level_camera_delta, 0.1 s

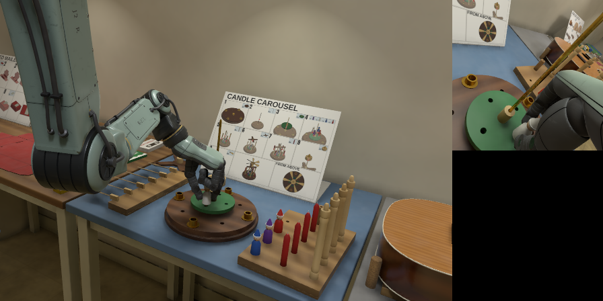R -19 437 886, 7 100 0, 100 -7 -1, 6, tips 20 39 148, 21 74 150, 8 54 75, -14 51 67. Base. Camera 527, 2 34 94, 100 -7 0

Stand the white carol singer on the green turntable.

R500504500500500500494t501509498i501491497m500500500r500500500 B500500500
